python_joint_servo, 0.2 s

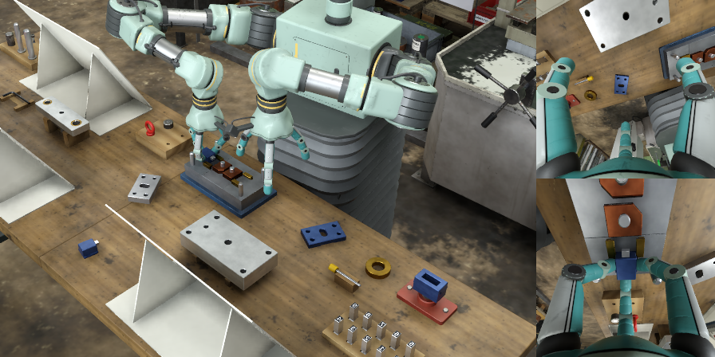R joints 107 45 -108 138 -115 95 -76, 342 -191 69, 1 -4 -100, 74 -67 3, 25, tips 0 -22 145, 19 12 146, -15 9 146. L joints 115 27 -90 94 -110 123 -64, 478 110 250, 0 0 -100, 0 -100 0, 142, tips 0 82 147, 71 -41 147, -71 -41 147. Torso joints 328. Camera 1532 830 1243, -64 -44 -63, -57 82 1
right.servo_j([1.876, 0.782, -1.885, 2.411, -2.006, 1.658, -1.320])
right.gripper.move(0.025)
right.move_thumb(0.000, -0.022, 0.145)
right.move_index(0.019, 0.012, 0.146)
right.move_middle(-0.015, 0.009, 0.146)
left.servo_j([2.002, 0.469, -1.576, 1.641, -1.916, 2.144, -1.110])
left.gripper.move(0.142)
left.move_thumb(0.000, 0.082, 0.147)
left.move_index(0.071, -0.041, 0.147)
left.move_middle(-0.071, -0.041, 0.147)
torso.move(0.328)

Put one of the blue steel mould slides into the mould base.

right.servo_j([1.874, 0.782, -1.878, 2.416, -2.010, 1.652, -1.310])
right.gripper.move(0.011)
right.move_thumb(0.000, -0.013, 0.142)
right.move_index(0.008, 0.001, 0.139)
right.move_middle(-0.009, 0.006, 0.143)
